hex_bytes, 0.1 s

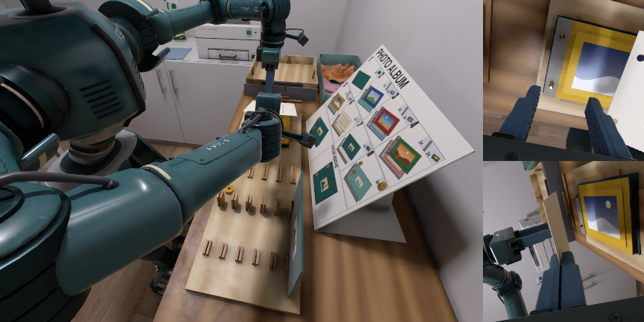R 63 299 464, 17 36 92, -7 93 -36, 0. L 86 333 679, 0 100 0, -20 0 -98, 50. Base. Camera 1316, -1 71 71, 100 2 0

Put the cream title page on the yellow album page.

7FB859901800800800FFF8008008008008008008C8800800800
